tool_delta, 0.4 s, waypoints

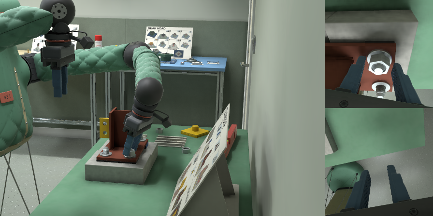R -263 266 1222, 0 100 0, -15 0 -99, 28. L -95 506 1455, -29 95 12, -40 0 -92, 43. Camera 602, 0 24 97, 100 -2 0

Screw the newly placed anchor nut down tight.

R500500500 L501500501500500500496
